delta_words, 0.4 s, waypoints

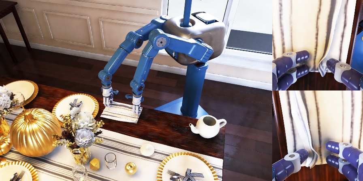R -216 1199 1158, 4 99 -12, -31 -10 -94, 25, tips 0 -22 145, 12 20 146, -12 20 146. L -16 1198 1091, -1 100 2, 30 -2 95, 24, tips 0 22 145, 12 -20 146, -12 -20 146. Camera 1220, -1 68 73, 100 2 0

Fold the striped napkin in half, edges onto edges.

R left 3 up 3 near 1 tipleft 1 open 3t500499500i500502500m500503500 L right 1 up 2 near 4 tipnear 2 open 4t500502500i500497500m500497500
